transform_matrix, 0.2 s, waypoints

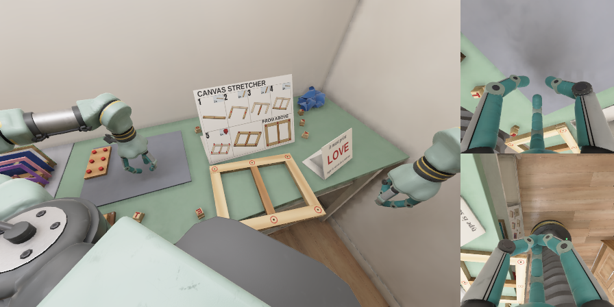R 504 -266 953, 0 1 -100, -96 -26 -1, 0, tips 0 -6 146, 4 3 147, -5 3 147. L 290 490 924, 0 -1 -100, 75 66 -1, 32, tips 0 24 147, 21 -12 147, -21 -12 147. Base. Head 27 48. Camera 94 37 1421, 59 30 -75, 45 -89 0
right matrix: 0.263 -0.965 0.004 0.504 -0.965 -0.263 0.007 -0.266 -0.005 -0.006 -1.000 0.953; gripper: 0.000; thumb: 0.000 -0.006 0.146; index: 0.004 0.003 0.147; middle: -0.005 0.003 0.147
left matrix: -0.656 0.755 -0.001 0.290 0.755 0.656 -0.011 0.490 -0.008 -0.008 -1.000 0.924; gripper: 0.032; thumb: 0.000 0.024 0.147; index: 0.021 -0.012 0.147; middle: -0.021 -0.012 0.147
base: 0.000 0.000 0.000
head: 0.470 0.840

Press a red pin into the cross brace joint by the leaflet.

right matrix: 0.262 -0.965 0.004 0.504 -0.965 -0.262 0.007 -0.266 -0.006 -0.006 -1.000 0.953; gripper: 0.048; thumb: 0.000 0.023 0.124; index: -0.031 -0.018 0.110; middle: 0.032 -0.018 0.109
left matrix: -0.682 0.732 0.002 0.265 0.732 0.682 -0.001 0.568 -0.002 0.001 -1.000 0.923; middle: -0.020 -0.012 0.147
